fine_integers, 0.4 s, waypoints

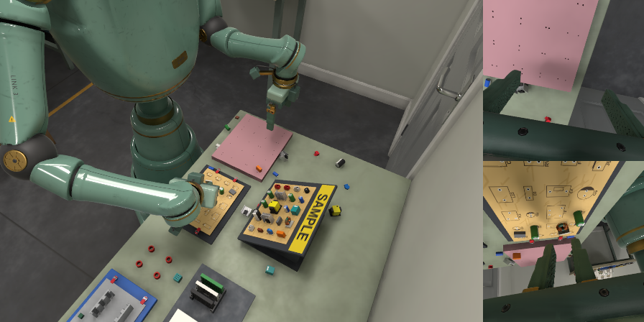R 328 -187 871, -23 66 -71, -95 -31 2, 22. L 389 134 897, 0 0 -100, 0 100 0, 110. Base. Camera 650 -555 1585, -30 54 -79, 86 51 1
32835,-18686,87134,-20713,15091,8701,2226,38917,13435,89699,1,-31407,-8,11000,0,0,0

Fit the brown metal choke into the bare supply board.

31737,-15642,83079,-20891,14766,8613,2268,38910,13458,89721,2,-31411,-5,11000,1,0,0
